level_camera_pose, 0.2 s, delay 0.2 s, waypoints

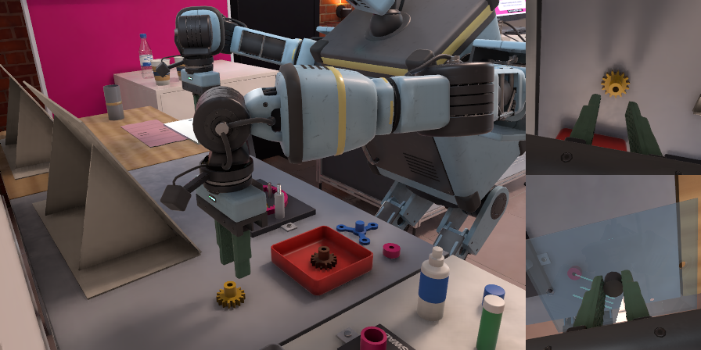R -154 286 1046, 0 100 0, -56 0 83, 21. L -54 351 536, 1 100 1, -56 0 83, 32. Base. Camera 413, -2 38 92, 100 4 0
R462571512500600500444500583021 L486588384501600501444500583032 B500500500

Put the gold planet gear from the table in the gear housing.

R462571511501600500444501583010 L485589383500600500444500583032 B499500500
